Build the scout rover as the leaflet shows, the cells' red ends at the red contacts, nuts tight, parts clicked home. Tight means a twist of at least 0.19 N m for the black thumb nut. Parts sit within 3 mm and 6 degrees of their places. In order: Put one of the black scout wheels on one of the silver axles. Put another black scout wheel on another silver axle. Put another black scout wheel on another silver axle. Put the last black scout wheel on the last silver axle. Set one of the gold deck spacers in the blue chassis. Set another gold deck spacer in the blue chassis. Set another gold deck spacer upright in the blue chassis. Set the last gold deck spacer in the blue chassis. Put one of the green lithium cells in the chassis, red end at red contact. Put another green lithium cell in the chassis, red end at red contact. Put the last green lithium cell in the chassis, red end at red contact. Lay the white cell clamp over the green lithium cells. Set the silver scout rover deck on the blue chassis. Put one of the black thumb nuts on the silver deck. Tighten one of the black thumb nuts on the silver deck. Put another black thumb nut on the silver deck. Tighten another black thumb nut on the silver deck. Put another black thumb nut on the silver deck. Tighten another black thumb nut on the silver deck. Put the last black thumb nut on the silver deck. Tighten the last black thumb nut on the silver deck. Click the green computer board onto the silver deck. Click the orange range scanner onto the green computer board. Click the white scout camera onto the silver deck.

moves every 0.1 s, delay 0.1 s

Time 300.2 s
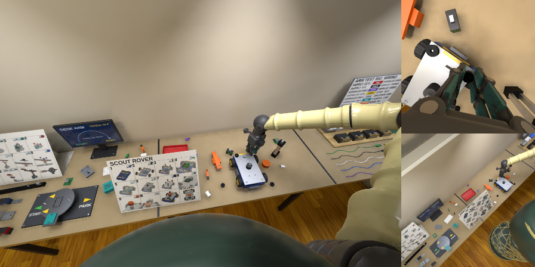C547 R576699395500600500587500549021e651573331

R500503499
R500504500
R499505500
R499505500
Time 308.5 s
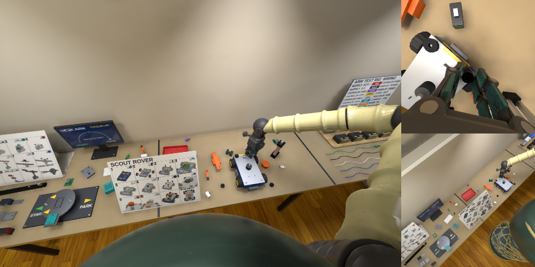C547 R577704395500600500579500561031e650576332

hold
hold
R499499500500512500483
R499499500500525500500
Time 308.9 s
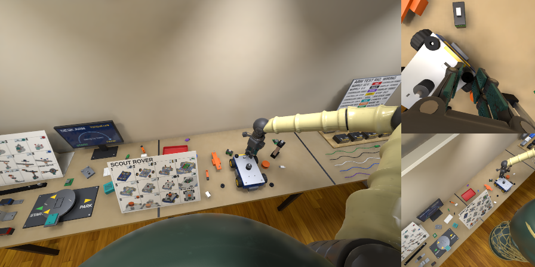C547 R577704395500600500580500560031e650576332

R499499499500538500500
R500500499500547500500
R500500499500550500500e502505498
R500500499500551499500
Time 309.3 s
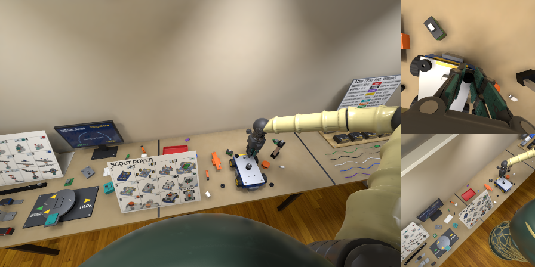C547 R576704395500600500600500504021e650577331

R500500499500551499490
R500500499500551500500e502504499
R500500499500551500500
R500500499500551499500
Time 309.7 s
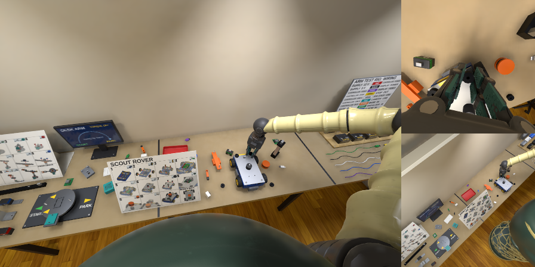C547 R577704395500600500574500433021e651577330

R499500499499551500500e500504498
R499500499500551500500
R499500499500550500500
R499500499500550500500e501503499
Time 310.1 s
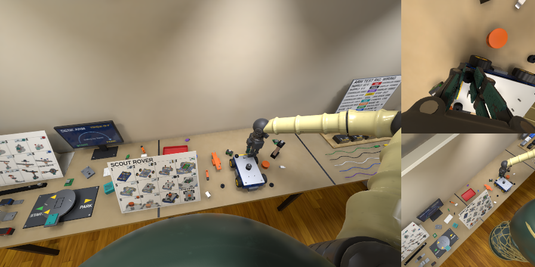C547 R576705395500600500506500400021e652580330

R499499499500551500500
R499499499500551500500e502505497
R499500499500551500500
R499500500500551500500
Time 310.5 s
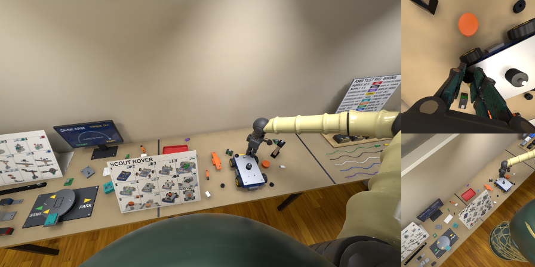C547 R576704395500600500434500424021e652581329

R499500500500551500500
R499500500500551500500e502506497
R499500500500551500500
R500500500500551500500
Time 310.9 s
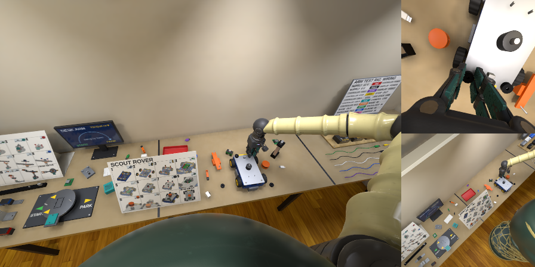C547 R577705395500600500400500492021e653583328

R500500500500551500500
R500500500500551499500
R500500500500551500500e501506498
R500500500500551500500
